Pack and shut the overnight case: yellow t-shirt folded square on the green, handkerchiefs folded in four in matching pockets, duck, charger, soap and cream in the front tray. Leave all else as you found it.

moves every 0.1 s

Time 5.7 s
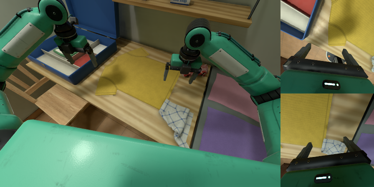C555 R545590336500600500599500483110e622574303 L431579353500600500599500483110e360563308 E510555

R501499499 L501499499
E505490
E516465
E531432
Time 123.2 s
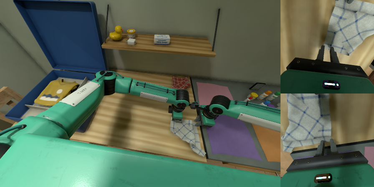C551 R588652316493600501515500599020e656565257 L553652325507600499485500401020e458584338 E509552

R499510500 L501510501
R499508500 L501508501
L500504500
R499500500 L499502500
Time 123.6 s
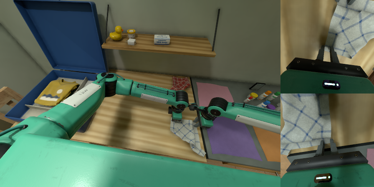C551 R588656316493600501515500599020e656567258 L554656325507600499485500401020e459586337 E509552

hold
hold
R499500499500500500495 L499502499500500500496
R499500499500500500490 L499502498500500500490
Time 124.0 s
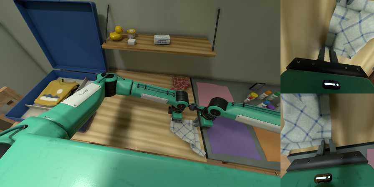C551 R588656316493600501515500599010e656567258 L554656325507600499485500401010e459586337 E509552

R499500498 L499502498500500500495
R499500498500500500497 L499501497501500500497
R499500497
R499500497500500500497 L499501497
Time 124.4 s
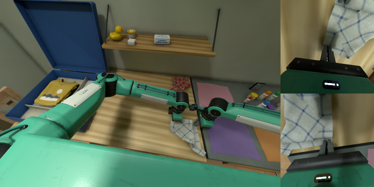C551 R588656315493600501515500599000e656567257 L554656325507600500485501401003e459586337 E509552

R499500497
R499500498500500500507 L498502497
R499500498
hold
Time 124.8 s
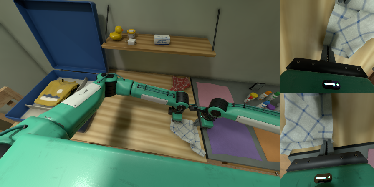C551 R587656315493600501515500599004e656567257 L554656324507600500485501401003e459586337 E509552

R499500498500500500495 L499502498499500500495
hold
hold
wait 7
R499495498500500499500 L499496498500500501500
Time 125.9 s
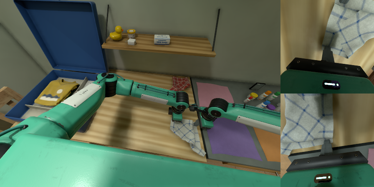C551 R588656315493600501515500599000e656567257 L554656324507600499485500401000e459586337 E509552

R499491498500500497514 L499492497501500502514
R498490498500500497508 L499491497501500502508
R497493497500500498516 L499493496500500502505
R497496496500500498500 L499496495
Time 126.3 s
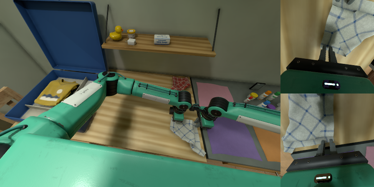C551 R587652314497600501515499599018e656566257 L554653323503600500485500401018e461584337 E509552

R498498494499500498514 L498498495500500501520
R498499494 L498499494501500501500
R498500494500500499512 L498499494501500501512
R498499495 L498499495500500501500
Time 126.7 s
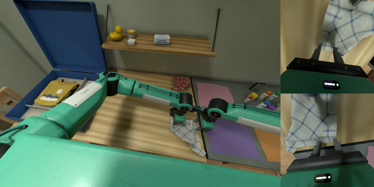C551 R586652312499600501515500599042e656566257 L553653320502600500485501401042e462584337 E509552

R498499496500500499503 L498500497500500501504
R498501497 L499502498500500501500
R499504498500500499500 L499504498
R499507499 L500507499
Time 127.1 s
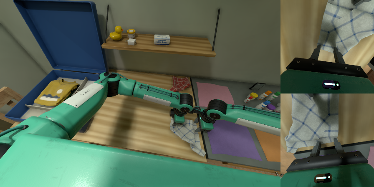C551 R586653311500600500515500599045e656566257 L553654320501600500485500401046e462585337 E509552

R499508499 L500509500e503503498
R498505499 L499506500e503500499
hold
R499500499
hold
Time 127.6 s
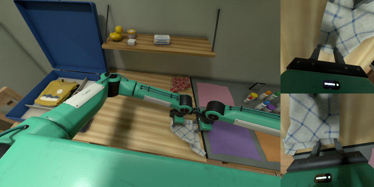C551 R586656311500600501515499599045e655568258 L554656320501600500485500401046e463585337 E509552

R500500499500500500496 L499502500500500500495
hold
L499502499
hold
hold
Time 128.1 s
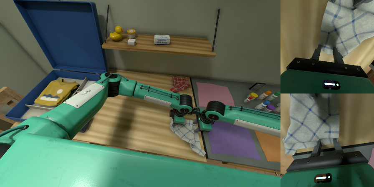C551 R586656311500600500515500599041e655568258 L554656320500600500485500401041e463585337 E509552

R499500500500500500495 L499502499500500500496
hold
R500500500
R500500500500500500496 L499502499500500500496
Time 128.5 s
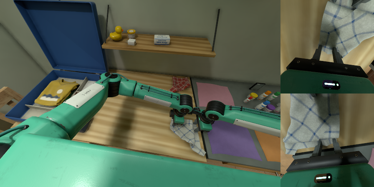C551 R586656311499600500515500599036e655568258 L554656320500600500485500401037e463585337 E509552

hold
hold
R500501499500500499496 L499502499500500500495
hold
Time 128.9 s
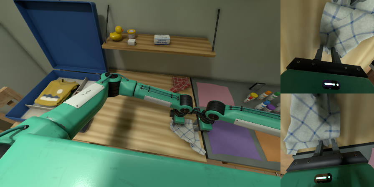C551 R586656311500600500515500599029e655568258 L554656320500600500485500401028e464585337 E509552

L498502499
R500501499500500500496 L498502499500500499496
hold
L498502499
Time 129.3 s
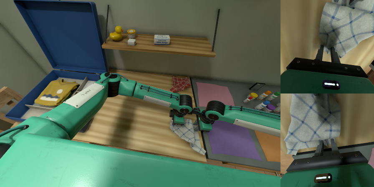C551 R586656311500600500515500599025e655568258 L554656320501600500485500401024e463585337 E509552

R499500499500501500495 L498502499500499500496
hold
R499500499500500500500 L499502499
R499500499500500500496 L499502499500500500495
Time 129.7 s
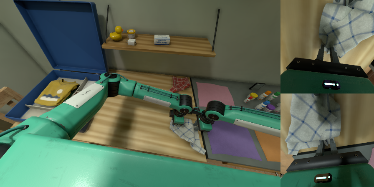C551 R586656311500600500516500599020e655568258 L554656320501600500485500401021e463585337 E509552

hold
R499501499500500500496 L499502499500501500496
hold
L498502498
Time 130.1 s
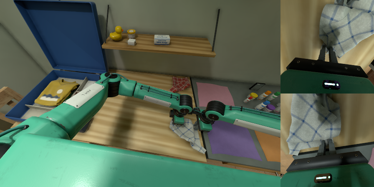C551 R586656311500600500516500599012e655568258 L554656320500600500485500401013e463585337 E509552

R499501499500500500497 L498502498500500500496
R499501498500500500497
hold
R500501499500500500497 L499502499500500500497
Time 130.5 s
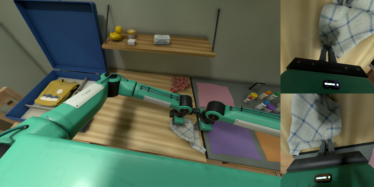C551 R586656311500600500516500599009e655568258 L553656320500600500485500401008e463585337 E509552

R499501499
R499501499500500500505 L499502500500500500505
hold
R499501499500500500495 L499502500500500500495
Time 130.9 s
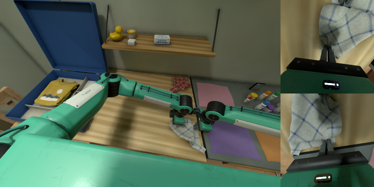C551 R586656311500600500516500599005e655568258 L554656320500600500485500401004e463585337 E509552

hold
hold
hold
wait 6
R496489505 L492490501
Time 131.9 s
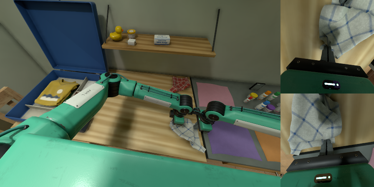C551 R586656311499600500516500599002e655568258 L554656320500600500485500401002e463585337 E509552

R493477510 L486479504
R491470513e496491513 L481471506
R490471512e496490514 L480471506
R490473512e496490514 L481473506
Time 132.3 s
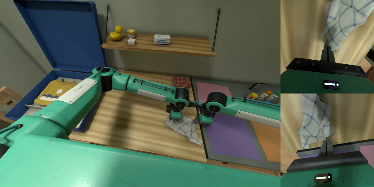C551 R583644316500600500516500599002e655564262 L546644322501600500485500401002e456580340 E509552

R489474512e494494515 L481475507
R487475511e494495515 L480476509
R486476510e493493517 L478476511
R485476511e493494517 L478476513
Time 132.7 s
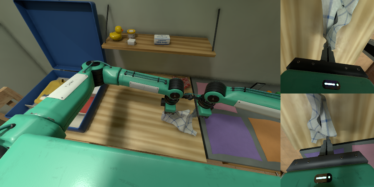C551 R577633321500600500516500599002e652561268 L537634327501600500485500401002e447573343 E509552

R485477511e492493518 L478477514
R485477511e491495518 L477477515
R484478511e490494519 L477478515
R484480511 L477479515
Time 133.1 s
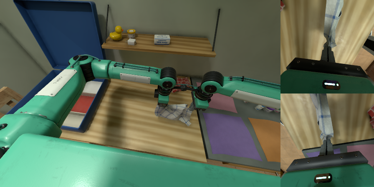C551 R572625326500600500516500599002e649558275 L529625332501600500485500401002e437568344 E509552

R483481513 L476480515501500500500
R482480515502500499500 L475480516502500500500
R481479517503500499500 L474480518503500500500
R480479519503500500500 L474480518503500499500
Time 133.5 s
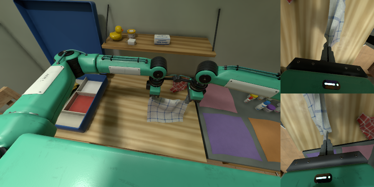C551 R564615333500600503516497599002e644555284 L517616341501600503485503401002e426562344 E509552

R479479520503500500500 L474480519503500499500e474486497
R479480519503500499500 L474480519503500500500e474486496
R479479519504500499500 L474479521503500500500e475486496
R479480519504500500500e482492521 L474481521503500500500e476488495
